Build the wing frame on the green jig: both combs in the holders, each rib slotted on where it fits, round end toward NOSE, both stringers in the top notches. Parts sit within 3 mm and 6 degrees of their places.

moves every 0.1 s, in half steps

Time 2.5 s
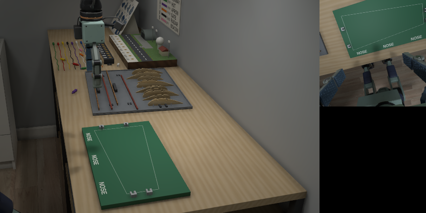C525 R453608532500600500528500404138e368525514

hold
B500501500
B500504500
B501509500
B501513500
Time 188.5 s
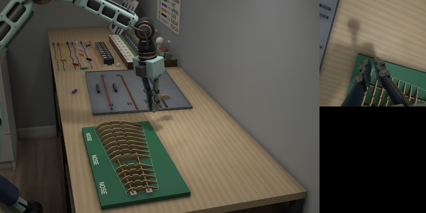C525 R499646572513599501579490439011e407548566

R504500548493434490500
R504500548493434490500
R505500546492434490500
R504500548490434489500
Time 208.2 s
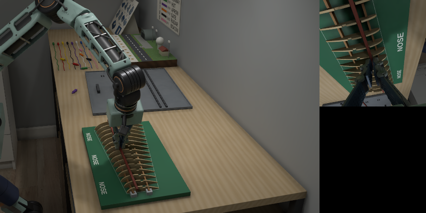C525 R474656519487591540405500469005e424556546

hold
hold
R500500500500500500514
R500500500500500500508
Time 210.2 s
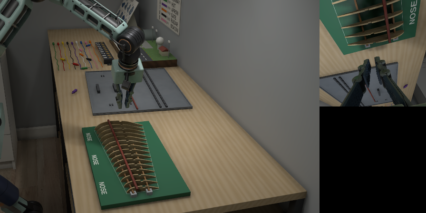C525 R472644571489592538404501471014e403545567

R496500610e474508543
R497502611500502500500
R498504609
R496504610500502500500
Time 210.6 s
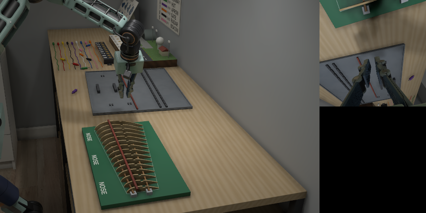C525 R472645598489592538404500472014e398547576

R496504608
R497506611501502498500e487522542
R496508608501502498500e489526543
R495508612e492530542
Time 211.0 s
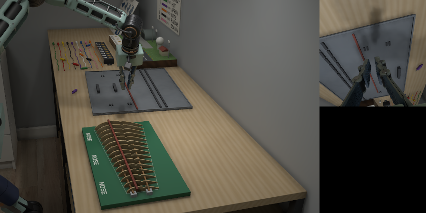C525 R471646622490592537404500473014e396552585

R498510609501502498500
R498510609
R498512609500502500500
R496516604
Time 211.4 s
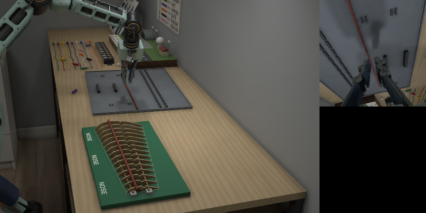C525 R470649646490593536403499474014e396560593

R498522591501502498500
R498528572
R500534553e504538524
R502532529
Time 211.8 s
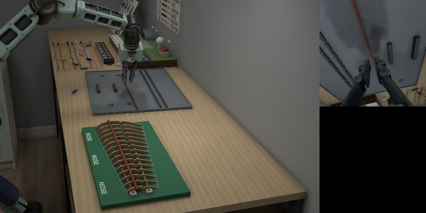C525 R470655660490593536403500475014e398570599

R501526512
R502514501
hold
hold
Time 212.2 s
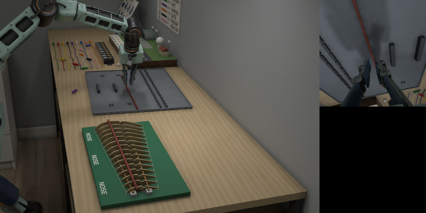C525 R470658661491592537403500475014e399572600

R498506499
R498514499
R498520499
R500520500
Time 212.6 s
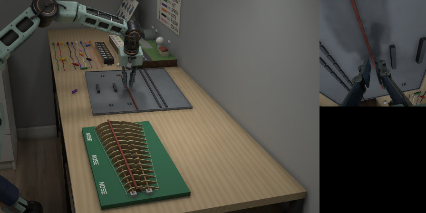C525 R470661661491592537403500475014e399572600

R500518500
R500514500
hold
hold
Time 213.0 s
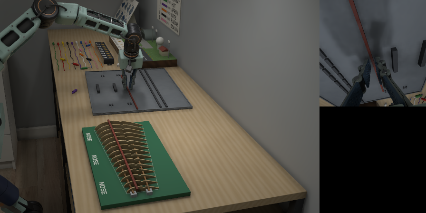C525 R470663661491592537403501475014e399574601

hold
R500500500500500500486
hold
hold
hold
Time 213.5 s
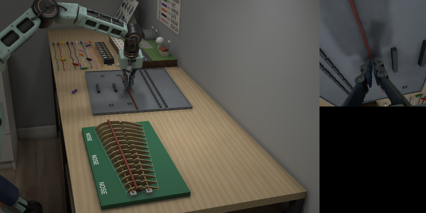C525 R470663661491592537403500475005e399574601

hold
hold
R500492500
R500480500
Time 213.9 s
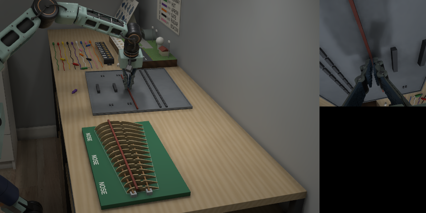C525 R470662661491592537403501475005e399573601

R501462494
R502448481
R504440458
R505442432e488454473
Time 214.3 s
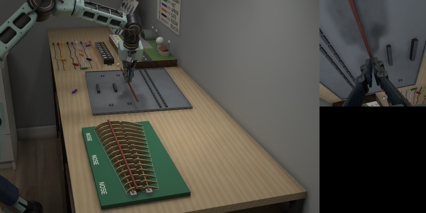C525 R470651655491592537403501475005e397567597

R509448414e490452469
R509454403e493454464
R509460399e496456461
R507464398499498502500e499460460
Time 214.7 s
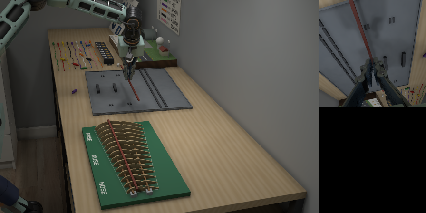C525 R472641634491592538403501475005e395556590

R509466399e500464461
R510470397e503468460
R511474395e506472459
R509476394e508476459
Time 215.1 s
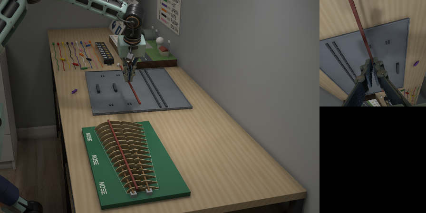C525 R474635611491592538403501475005e395549581

R509480394502500501500e510480463
R509486394
R511490395
R509496394
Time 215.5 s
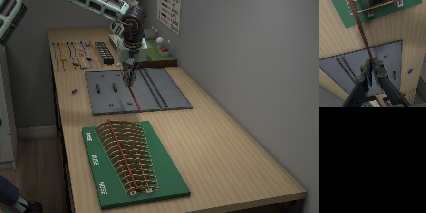C525 R476632588491592539403501475005e398545572

R510500392
R512504393
R509510394499498502500e535508472
R508516396e538512474
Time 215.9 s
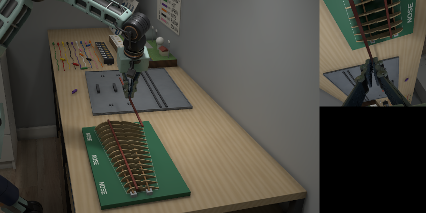C525 R478633565490591539403500474005e404544564

R509520394502500501500e541514468
R510522397e541518464
R510526397e543522463
R509530399
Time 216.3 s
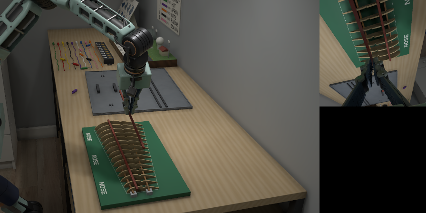C525 R480639542490591540403500474005e413548556

R508534405
R509540414
R508546431
R505548450
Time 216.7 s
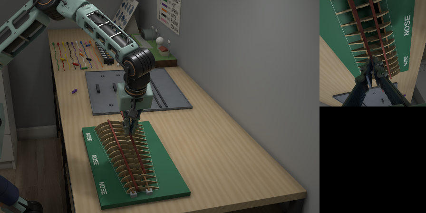C525 R481648525489591540403500474005e422554548

R503540470
R500530487
R499520497
hold
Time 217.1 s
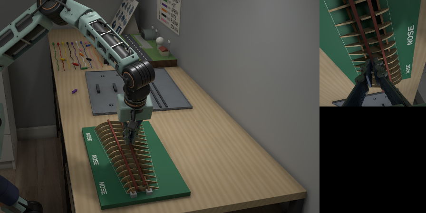C525 R481654522490591540403500474005e425557546

hold
hold
R501504498
R501508498502500501500e508510502
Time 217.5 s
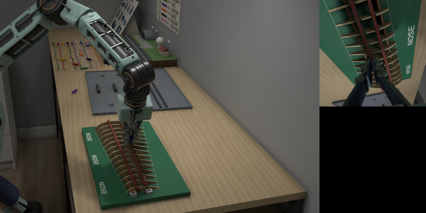C525 R481654522490591540403500474005e425557546

R500510500
R500512500
R500510500
R500508500
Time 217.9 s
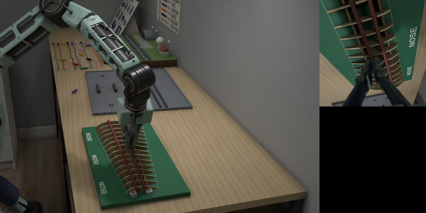C525 R481656522489591540403500474005e427559546

hold
R500502500
hold
hold
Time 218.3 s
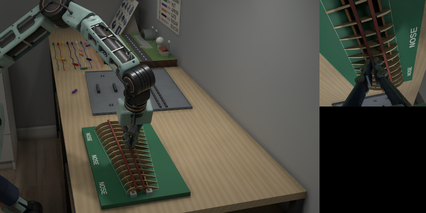C525 R481657522489591540403500474005e427559546

R500500500500500500514
R500500500500500500510
hold
hold
hold
